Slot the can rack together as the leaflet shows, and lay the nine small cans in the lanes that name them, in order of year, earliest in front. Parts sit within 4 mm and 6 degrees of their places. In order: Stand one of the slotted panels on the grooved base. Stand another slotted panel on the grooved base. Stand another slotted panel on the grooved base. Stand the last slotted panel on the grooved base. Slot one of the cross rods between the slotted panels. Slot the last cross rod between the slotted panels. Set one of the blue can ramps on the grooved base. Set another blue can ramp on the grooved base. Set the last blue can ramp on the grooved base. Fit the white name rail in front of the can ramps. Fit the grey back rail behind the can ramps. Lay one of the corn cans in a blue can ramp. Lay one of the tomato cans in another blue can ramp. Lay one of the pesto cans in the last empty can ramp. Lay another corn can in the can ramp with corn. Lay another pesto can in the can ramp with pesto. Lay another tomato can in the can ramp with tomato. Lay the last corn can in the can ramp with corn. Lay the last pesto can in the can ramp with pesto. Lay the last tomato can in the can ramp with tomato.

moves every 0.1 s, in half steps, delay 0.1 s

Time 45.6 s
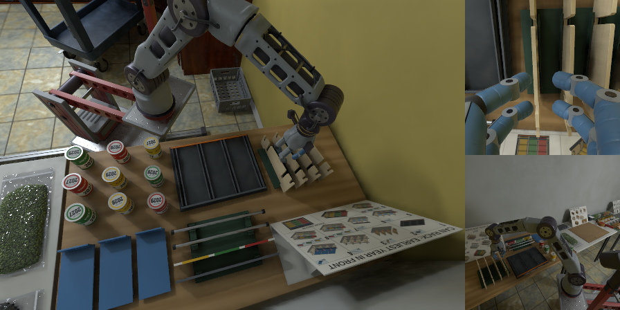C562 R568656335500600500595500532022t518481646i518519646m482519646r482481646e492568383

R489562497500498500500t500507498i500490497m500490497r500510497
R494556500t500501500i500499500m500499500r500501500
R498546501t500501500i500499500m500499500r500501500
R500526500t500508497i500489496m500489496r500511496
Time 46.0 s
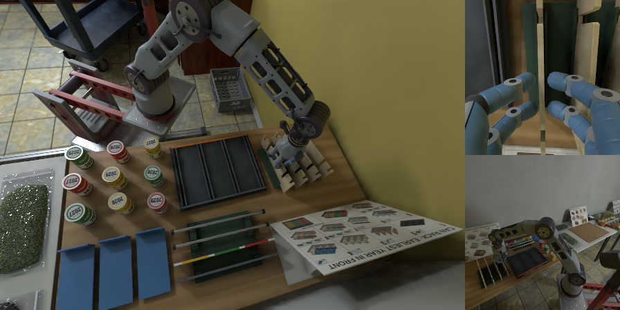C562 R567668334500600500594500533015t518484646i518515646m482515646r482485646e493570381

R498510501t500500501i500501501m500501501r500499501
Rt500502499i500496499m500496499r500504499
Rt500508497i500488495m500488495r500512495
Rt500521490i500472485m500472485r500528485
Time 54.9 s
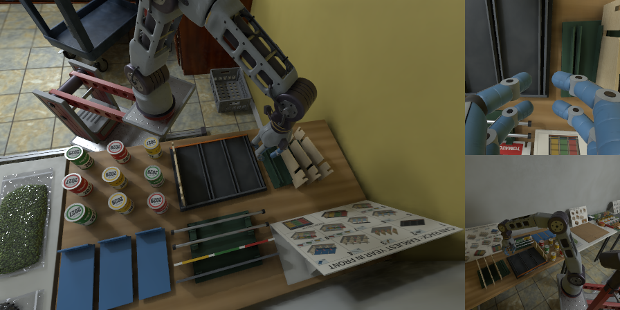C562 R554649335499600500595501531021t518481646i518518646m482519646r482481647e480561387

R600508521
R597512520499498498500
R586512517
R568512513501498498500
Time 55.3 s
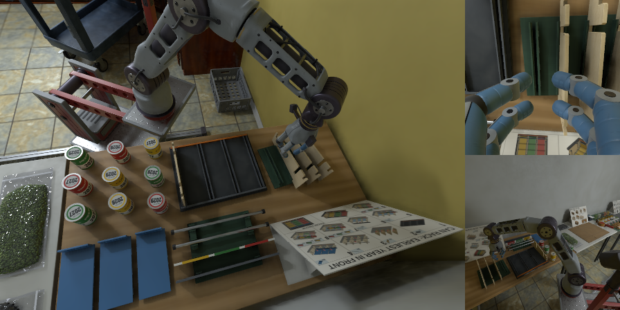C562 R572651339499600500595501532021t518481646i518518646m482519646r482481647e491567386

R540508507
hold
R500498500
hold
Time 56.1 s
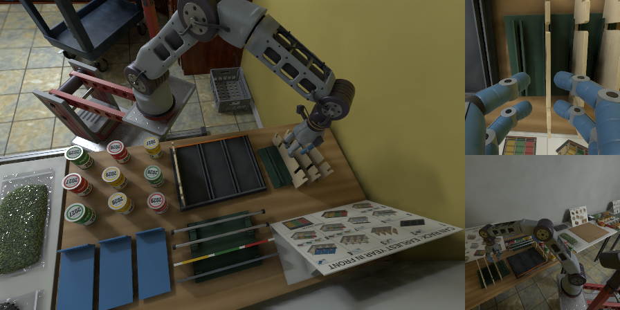C562 R573652339500600500595500532028t518478646i518522646m482522646r482478647e493569385

R405502482
R399502481
R397504484501502502500
R398504486
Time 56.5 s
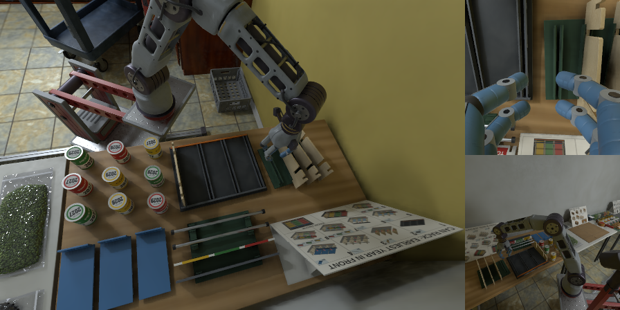C562 R552653335500600500595500531029t518477646i518523646m482523646r482477647e479560387

R399504488498502501500
R398500486
R399498481501502502500
R398500480
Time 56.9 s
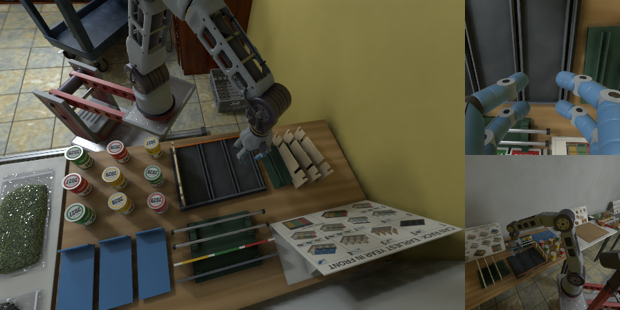C562 R530653332500600500595500530029t518477646i518523646m482523646r482477647e466554391

R398502480501502502500
R400502479
R400504479
R399504481500502500500
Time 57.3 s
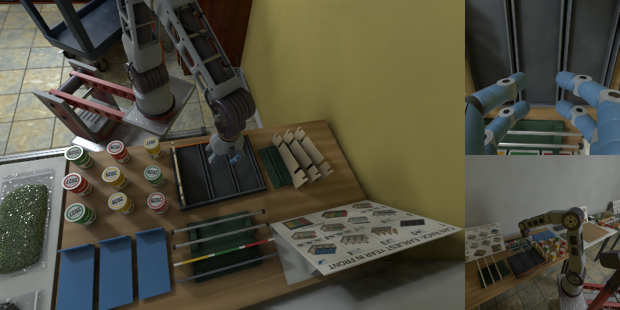C562 R508654327500600500596500529029t518477646i518523646m482523646r482477647e455551395

R399504481
R399504481499502502500
R402504485499502502500
R417504487
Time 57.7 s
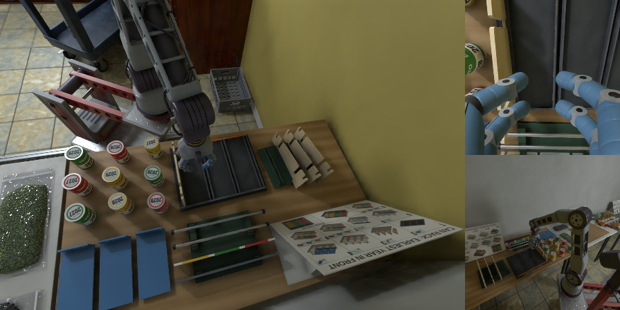C562 R486655323500600500596500528029t518477646i518523646m482523646r482477647e447549398

R438504489
R467502495
R489500499
hold
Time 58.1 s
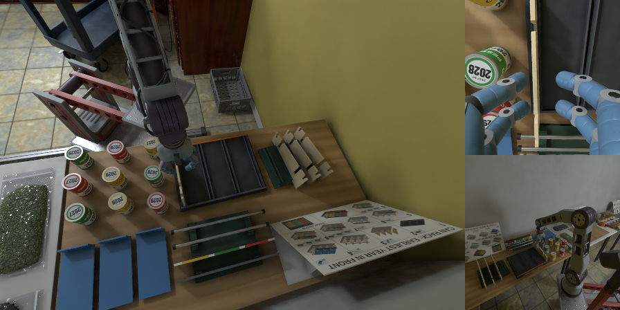C562 R478655322500600500596500528029t518477646i518523646m482523646r482477647e445549399

hold
R502522499
R502544499
R502552499
R499546498t500501500i500499500m500499500r500502500
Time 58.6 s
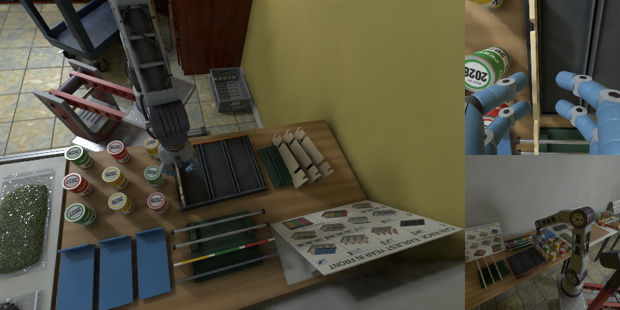C562 R478661322500600500596500528029t518477646i518523646m482523646r482477647e447550396

R495528497t500505500i500495500m500495500r500505500
R493510498t500505499i500492498m500492498r500508498
R491500498t500501500i500499500m500499500r500501500
R491500498t500502500i500499500m500499500r500502500
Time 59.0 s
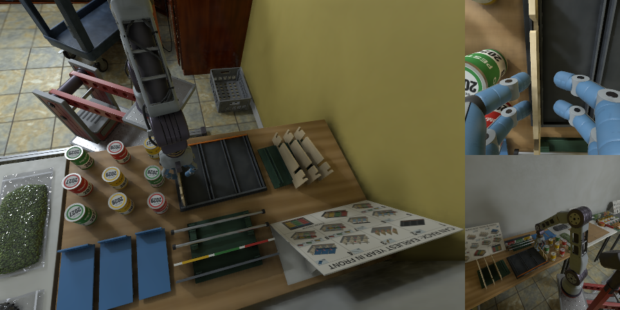C562 R477666321500600500596500528022t518481646i518519646m482519646r482481646e447550394

R493500498t500503501i500498501m500498501r500503501
R496502499
R498502499t500505500i500496500m500496500r500504500
Rt500498500i500502500m500502500r500497500
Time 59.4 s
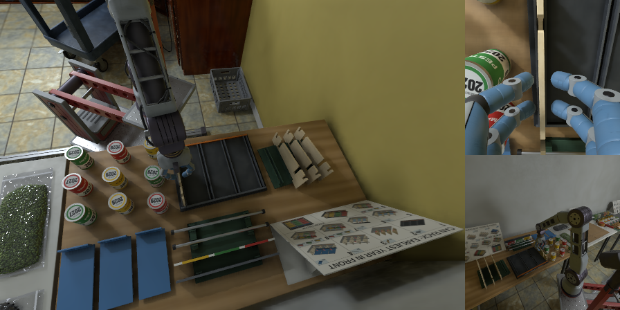C562 R475667321500600500596500528016t518484647i518516646m482516646r482485647e447550393

Rt500496500
hold
R500498500i500502500
Rm500501500r500499500
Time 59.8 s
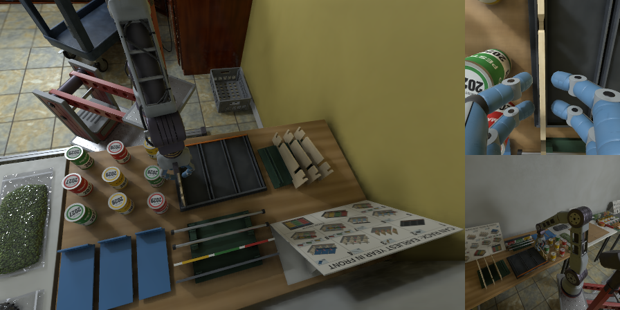C562 R475667321500600500596500528021t518481647i518518646m482518646r482482647e447550393

R500498500
hold
hold
hold
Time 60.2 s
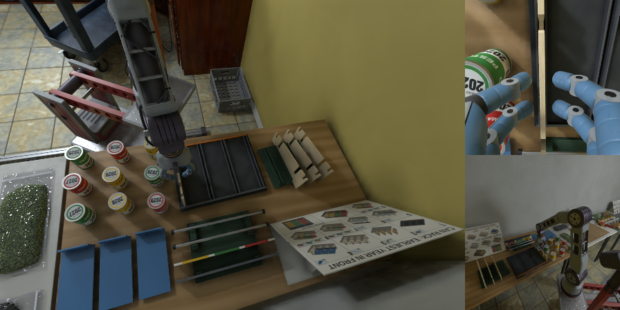C562 R475666321500600500596500528022t518481647i518519646m482519647r482481647e447550394

hold
R502470501
R511446501
R542450507
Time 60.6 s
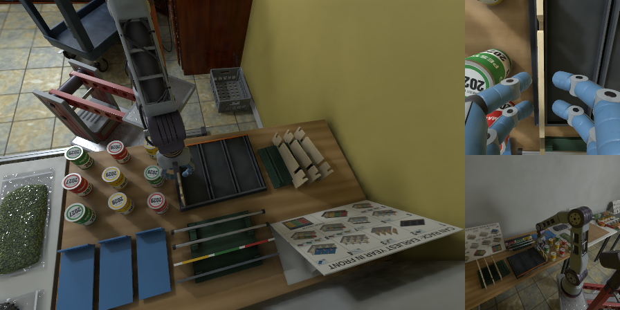C562 R476662321500600500596500528022t518481647i518519646m482519647r482481647e446549397

R575472514
R593486519
R599492519500498500500
R601494519
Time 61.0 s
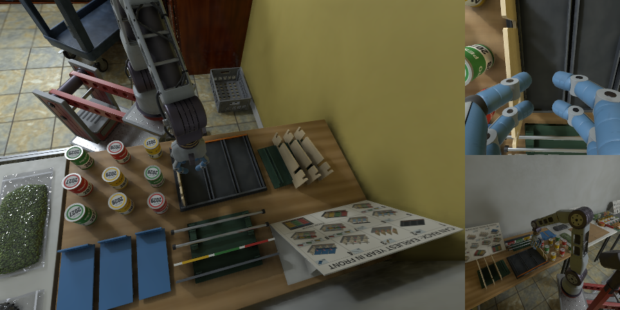C562 R492656324499600500596501528022t518481647i518519646m482519647r482481647e451550396

R601496519
R599498519501498498500
R597498520
R599496517
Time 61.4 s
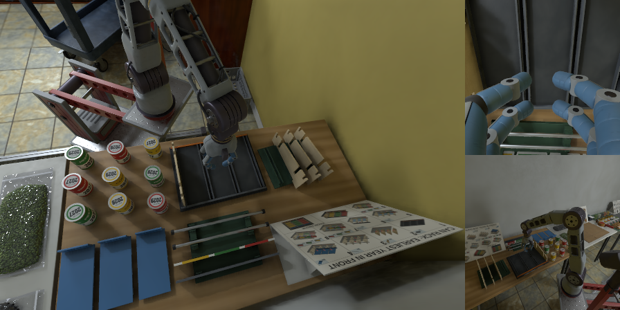C562 R514655328499600500596501529022t518481647i518519646m482519647r482481647e460552393

R601496517500498500500
R601498519
R600500521
R599496519501498498500
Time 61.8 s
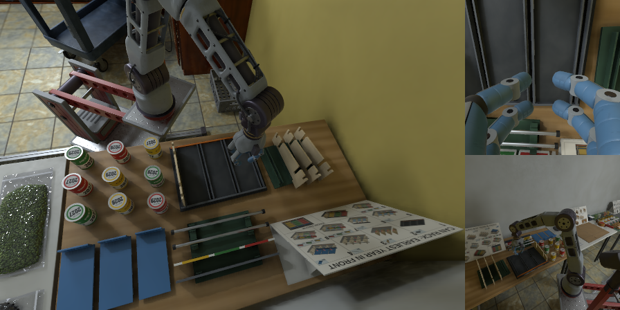C562 R535655333499600500595501530022t518481647i518519646m482519647r482481647e471557389

R599494519
R601492519499498498500
R601492519
R599492519
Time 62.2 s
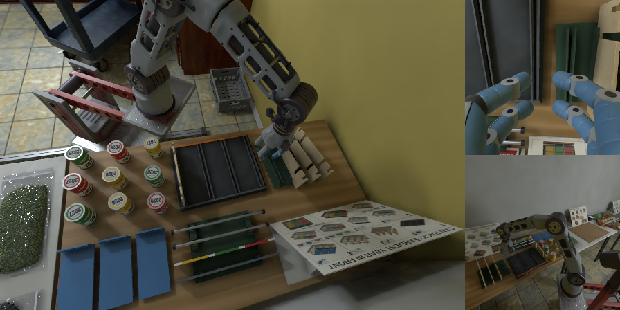C562 R557653337499600500595501531022t518481647i518519646m482519647r482481647e484563387

R597494518500498500500
R584496517
R564498513
R535496506
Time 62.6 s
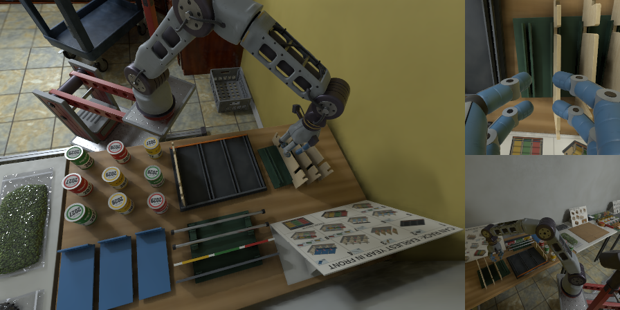C562 R576652341498600500595502532022t518481647i518519646m482519647r482481647e497571385

R511500503
hold
hold
R469500494t500498500i500502500m500502500r500498500
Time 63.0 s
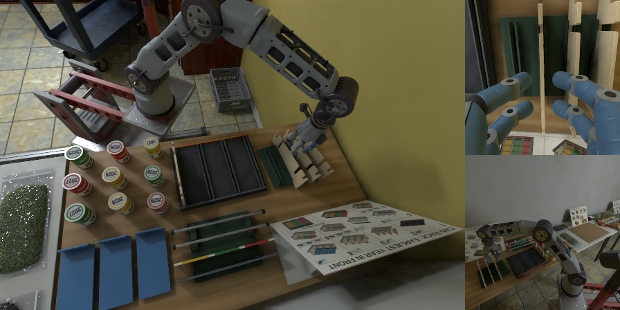C562 R579652342499600500595501532022t518481647i518519646m482519647r482481647e498572385

R438502487t500496500i500504500m500504500r500496500
R416502483
R407506481502502499500
R401502481
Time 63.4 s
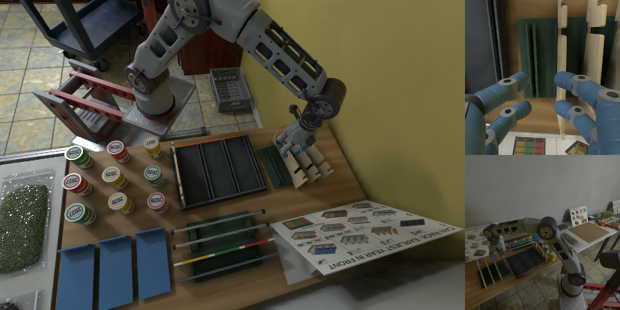C562 R566652339499600500595501532029t518477647i518522647m482522647r482478647e486564386

R400502479500502500500
R401502481
R401504481
R401504481501502502500
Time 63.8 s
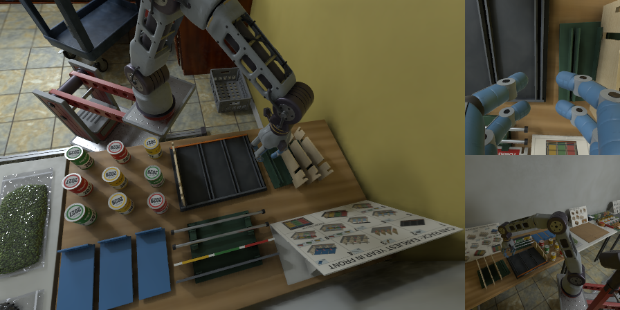C562 R544653334500600500595500531030t518477647i518523647m482523647r482477647e472557389

R401502483
R399502483
R399502481498502501500
R396502480
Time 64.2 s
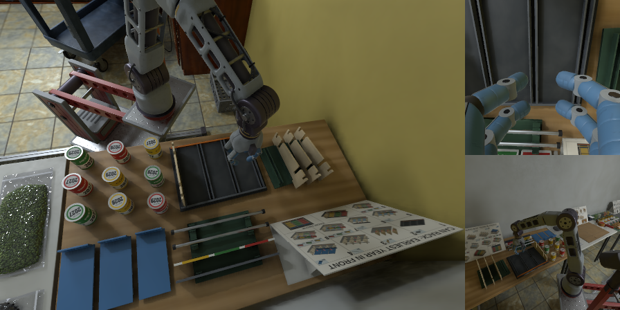C562 R522654330500600500595500530030t518477647i518523647m482523647r482477647e460553393

R396502478501502502500
R396502480501502502500
R397500482
R397502482
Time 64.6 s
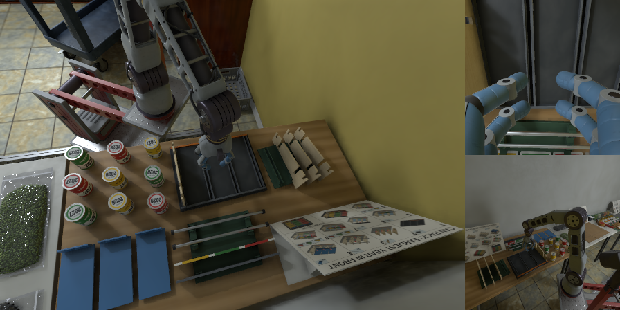C562 R503654326500600500596500529030t518477647i518523647m482523647r482477647e453551395

R401506481501502502500
R418504484
R438504489
R465502494
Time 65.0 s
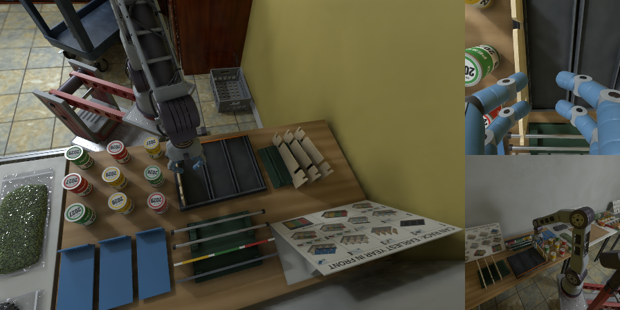C562 R480655322500600501596500528030t518477647i518523647m482523647r482477647e446549399

hold
hold
hold
R502522499
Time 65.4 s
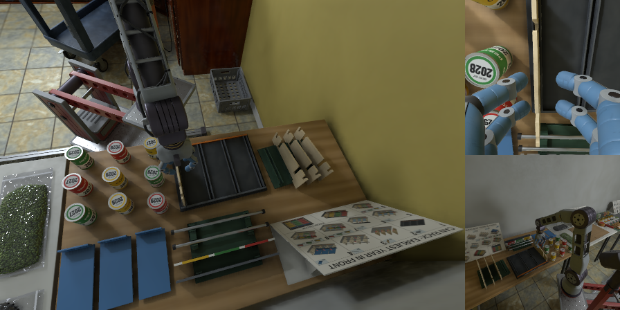C562 R478655322500600500596500528030t518477647i518523647m482523647r482477647e445549399

R502544499
R502554499
R500548500t500502500i500498500m500498500r500502500
R496530499t500505500i500495500m500495500r500505500
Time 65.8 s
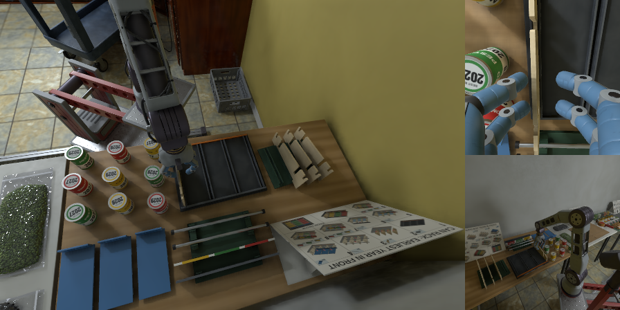C562 R478664321499600501596500528030t518477647i518523647m482523647r482477647e448550394

R492510500t500507498i500491498m500491498r500509498
R491500498t500501500i500499500m500499500r500501500
R493500498t500502500i500498500m500498500r500502500
R495500497t500503501i500497501m500497501r500503501
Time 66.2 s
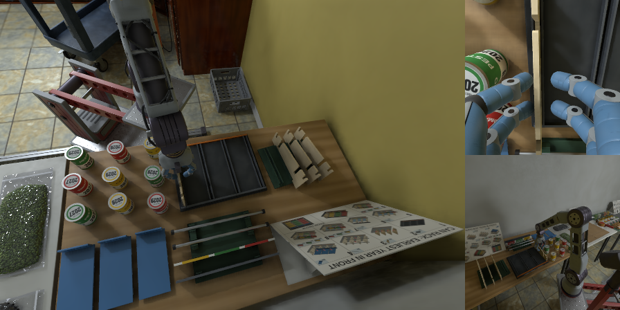C562 R476666321499600500596500528020t518482646i518517646m482517646r482483646e447550393

R496500499
R498502499t500505500i500496500m500496500r500505500
Rt500501499i500498499m500498499r500502499
Rt500499499i500501499m500500499r500500499
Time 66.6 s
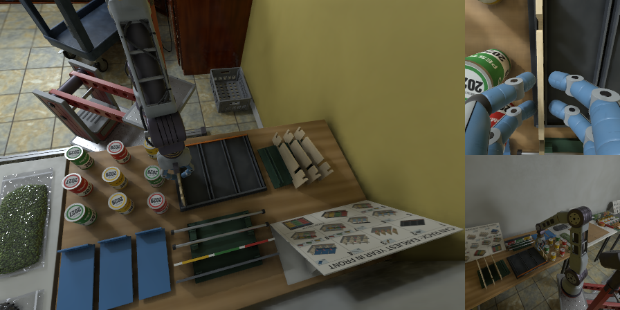C562 R476667321500600500596500528012t518486647i518514647m482514647r482486647e447550393

R500498500t500496500i500504500m500503500r500496500
Rt500495501i500505501m500505501r500494501
R500498500i500504501m500505501
hold
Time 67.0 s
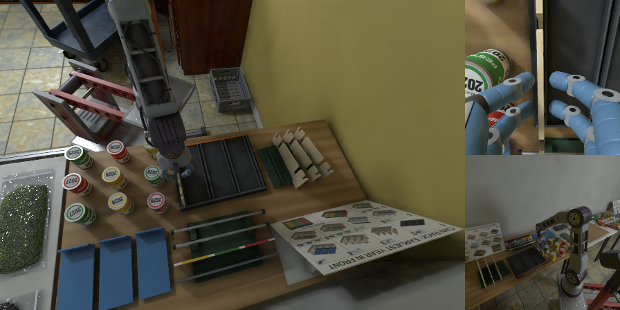C562 R476667321499600500596500528019t518483647i518517646m482517646r482483647e447550393

Rt500499500
Rr500499500
hold
hold
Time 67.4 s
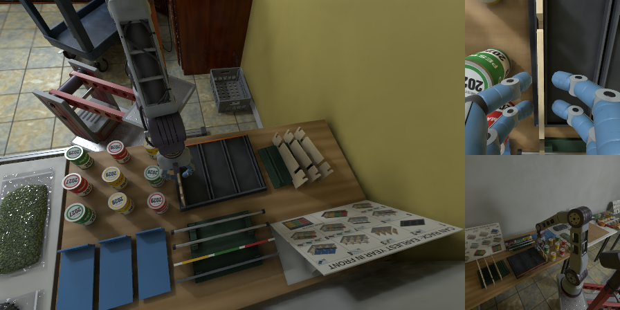C562 R476666321499600500596500528021t518481647i518518647m482519647r482481647e447550393

hold
R500470500
R507444502
R540450507
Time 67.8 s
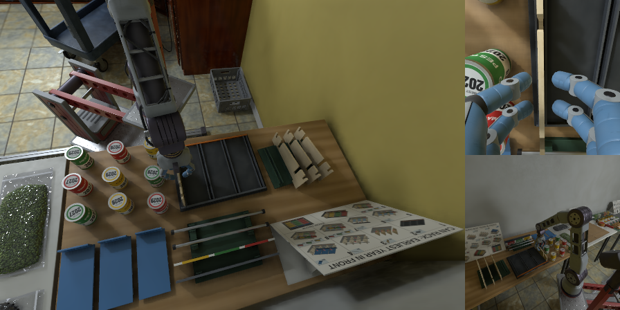C562 R476662321500600500596500528021t518481647i518518647m482519647r482481647e446550396

R575474514
R593486521
R598490522500498500500
R602492520
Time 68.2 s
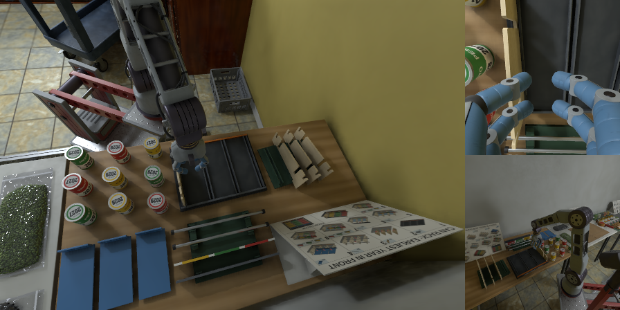C562 R492656324499600500596501528021t518481647i518518647m482519647r482481647e451550396

R604494520
R603494518499498498500
R601496517
R599494517501498498500
